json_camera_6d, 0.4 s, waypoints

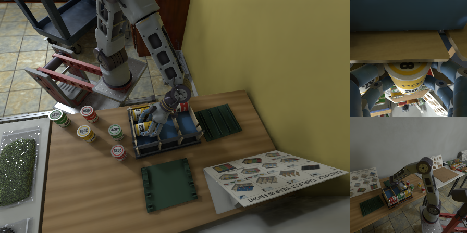R -134 51 713, -63 59 50, 29 78 -55, 45, tips 18 -31 146, 18 30 146, -18 30 146, -18 -31 146. Base. Camera 1561, 12 -46 -88
{"arm": {"position": [-0.134, 0.051, 0.713], "rotation": [0.718, 0.202, 0.666, 0.293, 0.780, -0.553], "gripper": 0.045, "thumb": [0.018, -0.031, 0.146], "index": [0.018, 0.030, 0.146], "middle": [-0.018, 0.030, 0.146], "ring": [-0.018, -0.031, 0.146]}, "base": [0.000, 0.000, 0.000]}

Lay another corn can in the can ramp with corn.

{"arm": {"position": [-0.134, 0.049, 0.712], "rotation": [0.719, 0.200, 0.665, 0.295, 0.780, -0.553], "gripper": 0.048, "thumb": [0.018, -0.032, 0.146], "index": [0.018, 0.032, 0.146], "middle": [-0.018, 0.032, 0.147], "ring": [-0.018, -0.032, 0.146]}, "base": [0.000, 0.000, 0.000]}
